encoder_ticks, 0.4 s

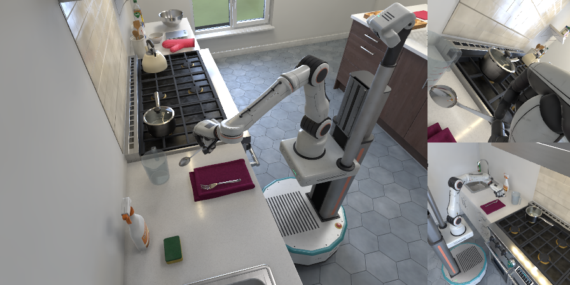R joints -21 13 97 -81 89 75, 641 17 1094, 7 -25 -97, 44 -86 25, 0, tips 23 52 156, 28 73 155, 9 64 89, -15 61 80, -32 59 73. Torso joints 498. Camera 734 908 1962, -12 -72 -69, -97 22 -6
1810,2201,3155,1131,3062,2899,0,23,52,156,28,73,155,9,64,89,-15,61,80,-32,59,73,498

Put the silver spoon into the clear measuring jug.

1835,2248,3041,1071,3036,2682,0,25,62,151,28,68,153,9,64,89,-15,61,79,-31,59,73,498
